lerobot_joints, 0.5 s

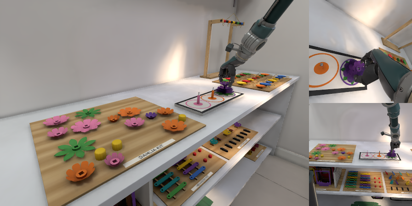R joints 89 97 -146 71 10 3 106, 262 -698 70, 0 3 -100, 80 -60 -2, 27, tips 15 18 125, 15 76 125, 6 43 69, -10 41 61, -21 40 55. Torso joints 815. Base. Camera 100 158 261, 54 -77 -35, -82 -57 -2
{"j1.pos": 88.7, "j2.pos": 97.2, "j3.pos": -146.4, "j4.pos": 70.8, "j5.pos": 9.6, "j6.pos": 3.0, "j7.pos": 106.1, "grip.pos": 28, "thumb_x.pos": 15.1, "thumb_y.pos": 17.5, "thumb_z.pos": 124.5, "index_x.pos": 15.1, "index_y.pos": 75.8, "index_z.pos": 125.4, "middle_x.pos": 6.0, "middle_y.pos": 43.2, "middle_z.pos": 68.5, "ring_x.pos": -9.8, "ring_y.pos": 41.4, "ring_z.pos": 60.8, "little_x.pos": -21.3, "little_y.pos": 40.3, "little_z.pos": 55.1, "t1.pos": 814.7, "forward.pos": 0.0, "left.pos": 0.0, "turn_left.pos": 0.0}

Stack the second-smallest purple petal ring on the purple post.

{"j1.pos": 87.9, "j2.pos": 95.8, "j3.pos": -147.9, "j4.pos": 70.0, "j5.pos": 39.0, "j6.pos": 3.9, "j7.pos": 78.5, "grip.pos": 13, "thumb_x.pos": 15.8, "thumb_y.pos": 20.7, "thumb_z.pos": 124.0, "index_x.pos": 16.0, "index_y.pos": 71.9, "index_z.pos": 124.6, "middle_x.pos": 6.0, "middle_y.pos": 43.2, "middle_z.pos": 68.4, "ring_x.pos": -9.8, "ring_y.pos": 41.5, "ring_z.pos": 60.7, "little_x.pos": -20.5, "little_y.pos": 40.2, "little_z.pos": 55.8, "t1.pos": 814.9, "forward.pos": 0.0, "left.pos": 0.0, "turn_left.pos": 0.0}
